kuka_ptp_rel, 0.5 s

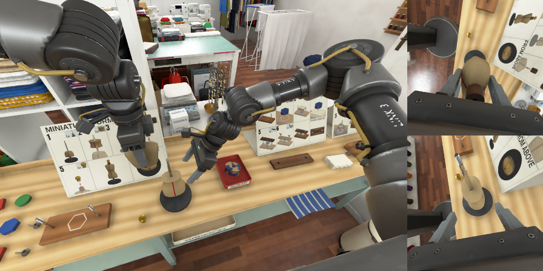R joints 103 27 -117 116 -33 4 -94, 464 -40 176, -1 56 -83, 100 3 0, 81. L joints 125 12 -108 112 -68 29 103, 449 80 310, 0 0 -100, 100 5 0, 56. Torso joints 805. Base. Camera 130 -17 655, 70 -16 -69, -22 -97 0

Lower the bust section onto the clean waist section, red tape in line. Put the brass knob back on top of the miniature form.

R: PTP_REL {A1 -21.89, A2 18.26, A3 2.72, A4 -7.75, A5 27.90, A6 19.67, A7 -22.07}
R: GRIP(90.8)
L: PTP_REL {A1 -2.39, A2 -6.26, A3 -0.59, A4 -7.05, A5 0.68, A6 -0.38, A7 -0.50}
L: GRIP(45.8)
SET_torso({t1 1.2})
